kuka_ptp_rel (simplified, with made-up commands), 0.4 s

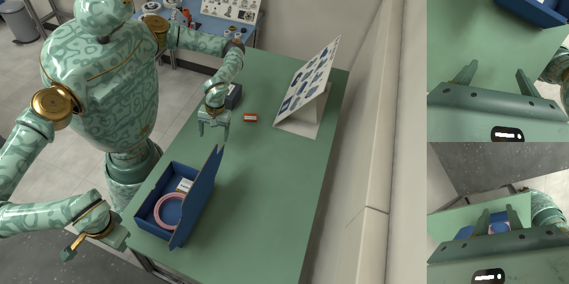R joints 67 78 -47 112 133 -127 -18, 424 -419 972, 1 0 -100, -100 -9 -1, 36. L joints 83 33 -77 116 114 -111 41, 432 85 908, 3 -13 -99, -97 -25 0, 84. Torso joints 274. Base. Camera 782 -504 1726, -32 54 -78, 86 51 -1

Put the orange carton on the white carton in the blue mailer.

R: PTP_REL {A1 -0.10, A2 0.00, A3 0.02, A4 -0.06, A5 -0.10, A6 0.10, A7 -0.13}
L: PTP_REL {A1 -2.14, A2 11.65, A3 2.89, A4 1.02, A5 1.96, A6 -1.34, A7 -6.59}
